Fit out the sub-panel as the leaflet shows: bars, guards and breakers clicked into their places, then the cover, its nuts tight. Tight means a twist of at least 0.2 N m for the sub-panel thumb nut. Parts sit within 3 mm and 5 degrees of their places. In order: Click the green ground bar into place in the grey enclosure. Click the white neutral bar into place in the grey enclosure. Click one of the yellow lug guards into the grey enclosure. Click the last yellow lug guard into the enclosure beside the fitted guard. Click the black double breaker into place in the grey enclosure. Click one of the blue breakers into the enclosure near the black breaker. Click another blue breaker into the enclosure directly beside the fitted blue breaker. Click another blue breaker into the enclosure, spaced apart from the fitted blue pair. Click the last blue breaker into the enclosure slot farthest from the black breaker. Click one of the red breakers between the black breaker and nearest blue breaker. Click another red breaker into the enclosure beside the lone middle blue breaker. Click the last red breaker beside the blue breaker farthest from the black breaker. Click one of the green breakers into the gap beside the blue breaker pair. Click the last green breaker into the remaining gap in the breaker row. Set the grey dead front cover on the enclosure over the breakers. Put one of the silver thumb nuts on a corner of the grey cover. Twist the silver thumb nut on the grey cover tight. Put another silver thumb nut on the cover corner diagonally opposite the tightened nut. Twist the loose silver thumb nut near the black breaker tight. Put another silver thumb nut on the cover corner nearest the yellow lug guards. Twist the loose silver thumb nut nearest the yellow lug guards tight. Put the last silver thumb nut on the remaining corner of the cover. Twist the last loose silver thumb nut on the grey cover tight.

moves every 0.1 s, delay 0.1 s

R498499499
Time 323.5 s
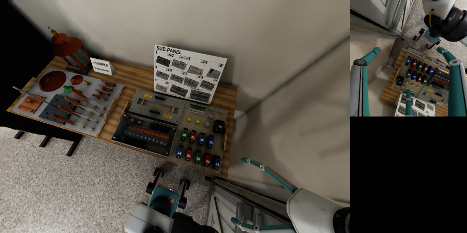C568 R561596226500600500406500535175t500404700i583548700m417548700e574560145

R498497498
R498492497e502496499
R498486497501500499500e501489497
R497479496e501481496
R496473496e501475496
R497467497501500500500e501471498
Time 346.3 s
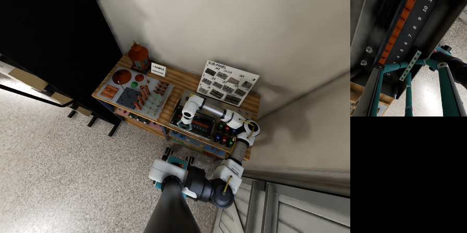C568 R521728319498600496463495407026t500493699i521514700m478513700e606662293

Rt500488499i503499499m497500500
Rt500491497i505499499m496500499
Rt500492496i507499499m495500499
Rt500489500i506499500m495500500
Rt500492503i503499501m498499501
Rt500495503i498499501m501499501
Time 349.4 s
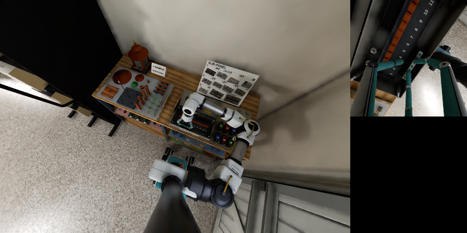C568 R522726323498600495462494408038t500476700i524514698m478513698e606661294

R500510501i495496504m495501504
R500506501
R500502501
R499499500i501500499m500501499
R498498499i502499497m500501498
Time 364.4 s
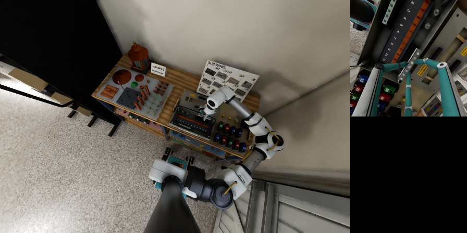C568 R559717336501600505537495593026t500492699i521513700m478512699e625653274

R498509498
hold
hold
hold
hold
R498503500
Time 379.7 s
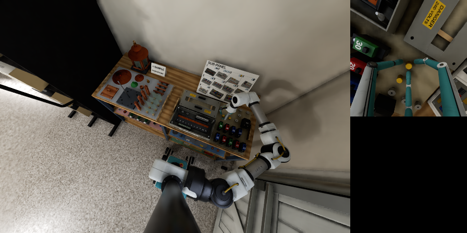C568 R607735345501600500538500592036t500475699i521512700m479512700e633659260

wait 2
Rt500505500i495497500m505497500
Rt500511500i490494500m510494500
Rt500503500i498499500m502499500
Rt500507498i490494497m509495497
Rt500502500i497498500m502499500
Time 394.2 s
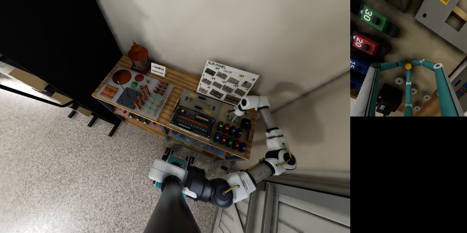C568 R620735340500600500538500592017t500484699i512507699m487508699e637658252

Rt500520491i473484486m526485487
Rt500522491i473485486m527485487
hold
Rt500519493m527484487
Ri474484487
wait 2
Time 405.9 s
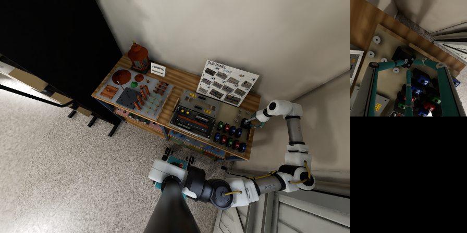C568 R648718322499600500462500408029t500479699i518511699m482511700e642651233

Rt500479502
Rt500479501
Rt500482499
hold
hold
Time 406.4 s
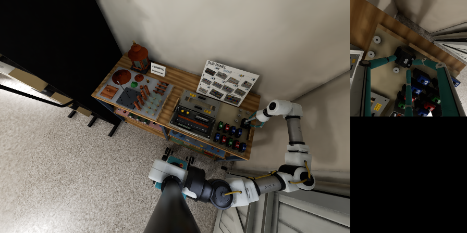C568 R648718322499600500462500408048t500449700i517510699m483510700e642651233

hold
Rt500499500
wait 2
R499502499500500499500
R499506499
R499511499
R499514500
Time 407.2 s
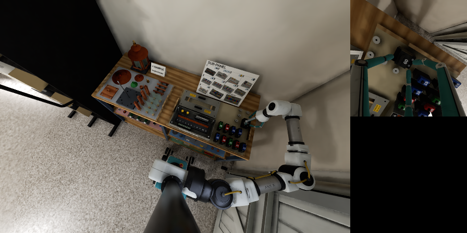C568 R648720322500600500462500408051t500444700i517510699m483510700e642652233

R498513500
R498511500
R498507500
R499504500
hold
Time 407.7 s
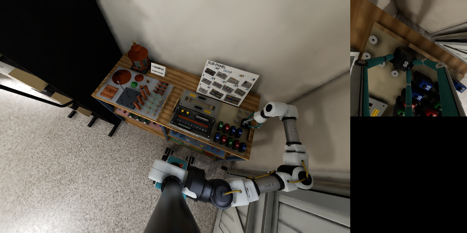C568 R648724322500600500462500408051t500444700i517510699m483510700e642653233

hold
hold
hold
Rt500518500i490495501m510494500
hold
Ri492496500
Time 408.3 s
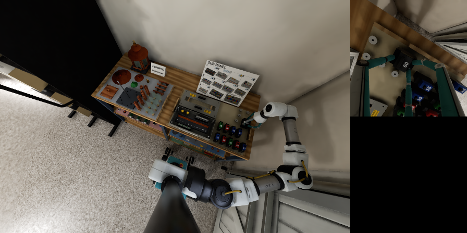C568 R648725323500600500462500408034t500455700i511507701m489507700e642653233

Rt500511499i494496499m505496499
Rt500516498i493493497m507494498
Rt500521496i491491495m509491496
Rt500526495i491488494m511489495
Rt500527494i490485493m512486493
Ri489482492m512483492
hold
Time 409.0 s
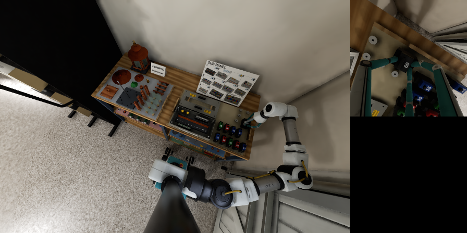C568 R648725323500600500462500408030t500459699i508508700m492508700e642653233

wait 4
R499497499
hold
hold
R498489500
R498481500
R498469500
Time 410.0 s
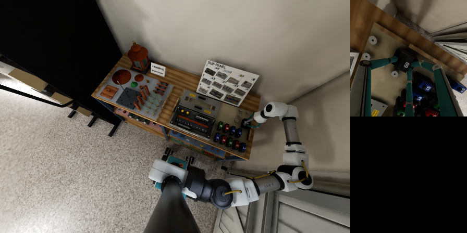C568 R648723322500600500462500408029t500459699i508508700m492508700e642653233

R497459499
R493448500
R485442501
R468448503
R450460504
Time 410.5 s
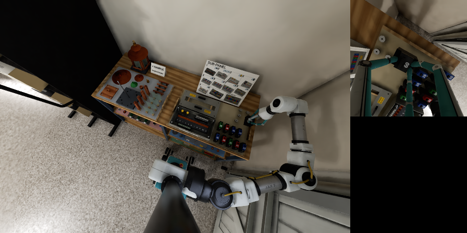C568 R644705323500600501462500408029t500459699i508508700m492508700e642647235

R437473505
R430483506
R427490506500501500500e495496519
R426494506
R426496506
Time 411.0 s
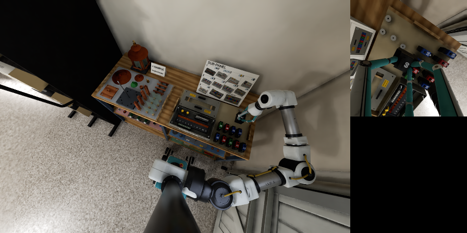C568 R618698326501600500461501408029t500459699i508508700m492508700e640646242

R425498506
R425498506
R426498506
R426498506
R426498506
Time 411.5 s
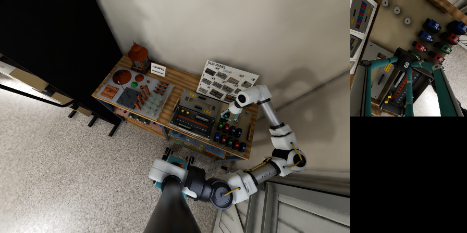C568 R592699328501600500461501408029t500459699i508508700m492508700e637646253

R425498506e479496541
R425498506e475497544
R426498506e472496544
R426498506
R426498505
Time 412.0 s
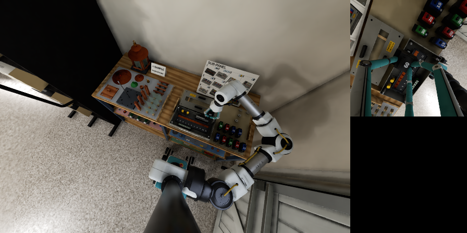C568 R560698331501600500461500408029t500459699i508508700m492508700e625644275

R425498505e462490543
R425499505e459483541
R426499506e457484539
R427501506e454491538
R429502506e452496536
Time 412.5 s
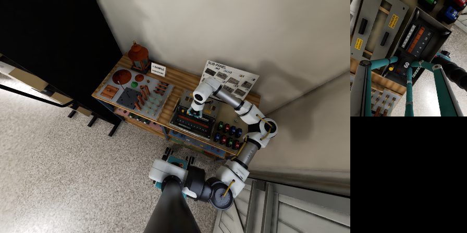C568 R531699334501600500461500408029t500459699i508508700m492508700e608640292

R436505505e455500531
R445508504e460501525
R460511502
R472513501
R484510500
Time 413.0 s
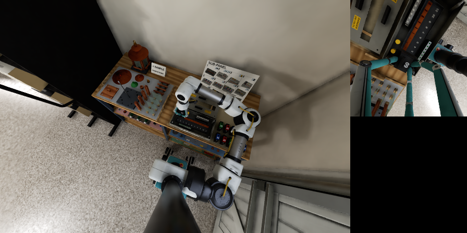C569 R512703335501600500461500408029t500459699i508508700m492508700e593640302

R492505500
hold
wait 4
R499499499
R499499499500501500500
hold
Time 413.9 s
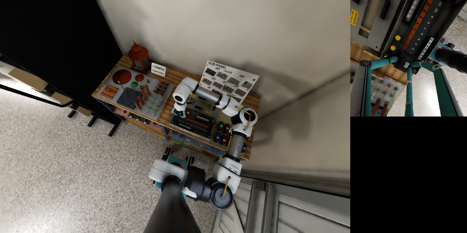C569 R510704335500600500461500408029t500459699i508508700m492508700e592641302

hold
hold
R498504499501500500500
R498509499502500500500
R498514499
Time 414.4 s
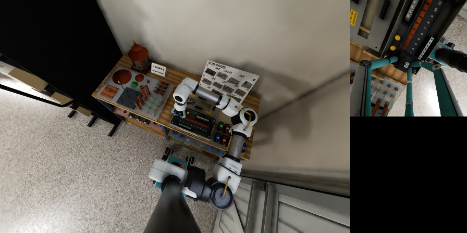C569 R510706335500600501460501408029t500459699i508508700m492508700e592642302

R499516499
R499518499
R499519500
R498519499
R498518499
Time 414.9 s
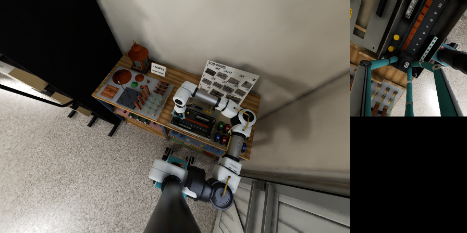C569 R510713335500600501460501408029t500459699i508508700m492508700e592646302

R499516499
R499514499
R499512499
R499511499
R499510500
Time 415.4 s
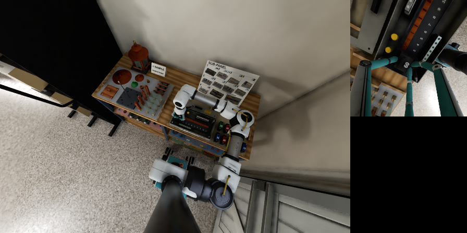C569 R510720335500600501460501408029t500459699i508508700m492508700e593649302

R499509500
R499509500
R498510499
R498510499
R499511499
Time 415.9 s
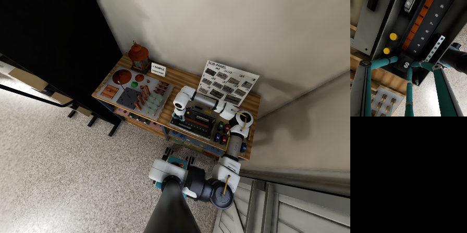C568 R510723336500600502460502408029t500458699i508507699m493507699e593651303

R499511499
R499511500
Rt500507501i499495502m499495501
Rt500511501i499493503m498493502
R499506500t500515501i497490503m497490503
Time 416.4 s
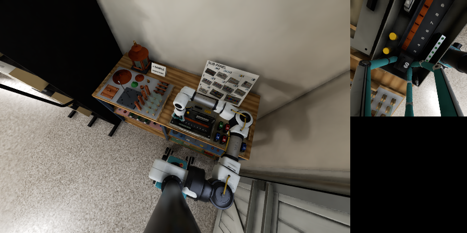C568 R510724336500600502460502408029t500457700i508506699m493507699e592651304

R499502500t500519500i498489503m497488503
R499498501t500524497i498488501m497486501
R499496501t500525495i498486498m498485498
R499496500
hold
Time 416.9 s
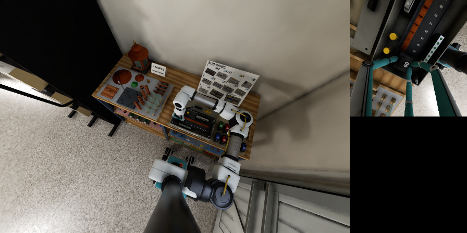C568 R510722335500600501460501408030t500458702i508507703m491507702e592651303

Rt500508496i502498496m501496496
Ri507499497m498496496
Rt500509496i509498497m497495496
Rt500514496i504493496m500491495
Rt500493499i508498497m492498497
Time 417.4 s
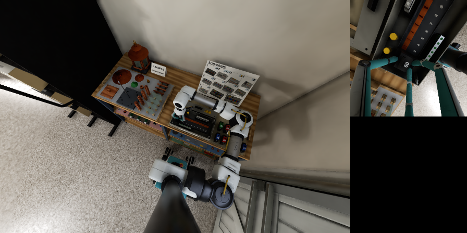C569 R510722335500600501460501408035t500458698i514508699m489508699e592650302

Rt500481499i508501498m488501498
Rt500472500i508504501m485506501
R499501500t500485501i501505503m491508504
Rt500502501i496502502m502503503
Rt500510501i495499501m507498501
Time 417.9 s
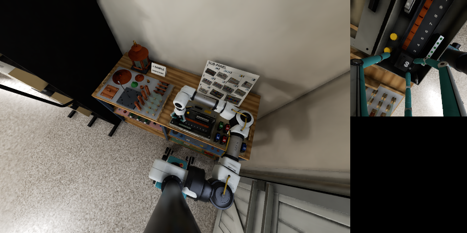C569 R510722335500600502460501408064t500436699i521512700m476514700e593650302

hold
Rt500503501
hold
Rt500501500m501499500
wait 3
R500489499
R503478498500497499500
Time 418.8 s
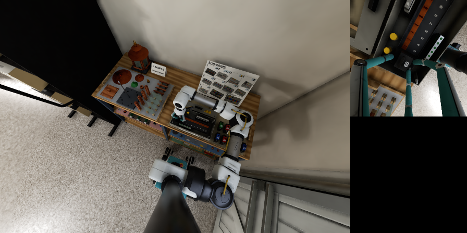C569 R510722335500600502460501408051t500444699i518510700m483510700e593650302

R515469493500487499500
R529468486500473500500
R543473481500456500500
R551480477500441500500
R555487475500433499500
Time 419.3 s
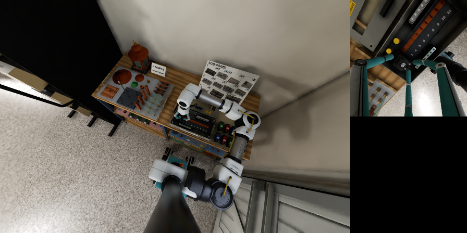C569 R520711331499600502492502400051t500444699i518510700m483510700e604645295

R556492474499429499500
R556496474499427499500
R556498474499427499500
R556499474500426499500
R556499474500426499500
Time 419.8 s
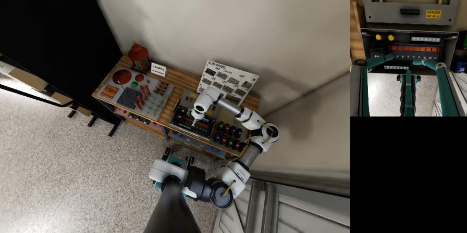C568 R542709322498600501578502437051t500444699i518510700m483510700e623647278

R557499474500426499500e538503444
R557499474500427499500e535501441
R557500474500427499500
R556501473500427499500
R556503473500427499500
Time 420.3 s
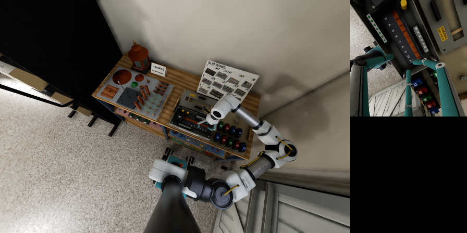C568 R565709312498600500595501532051t500444699i518510700m483510700e636649256

R555506474500430499500
R549511477500443499500
R541517481500459499500
R526521488500476499500
R513521493
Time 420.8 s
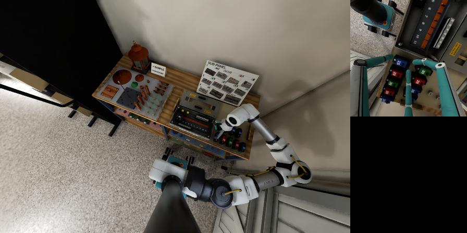C568 R585714304499600500543500590051t500444699i518510700m483510700e642652235

R504515497
hold
R499503499
hold
hold
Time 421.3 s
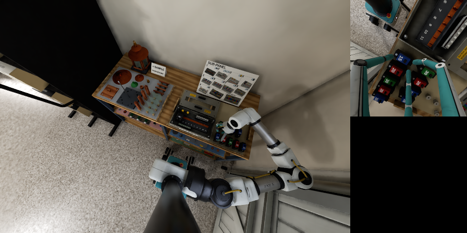C568 R587719302499600500537500593051t500444699i518510700m483510700e643653234

hold
R499502500500501499500
R498507500500502499500
R498512500
R498514500
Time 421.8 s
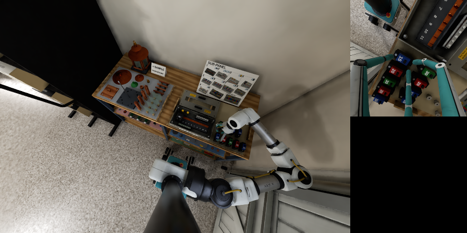C568 R587721303500600500538500592051t500444699i518510700m483510700e643654234

R499513499
R499511499
R499507499
R498504499
R498502499
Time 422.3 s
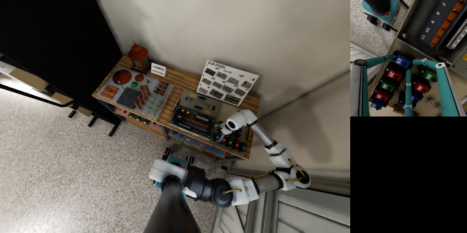C568 R587725302500600500538500592051t500444699i518510700m483510700e643655234

hold
hold
hold
Rt500513500i490494500m510494500
Rt500518500
hold
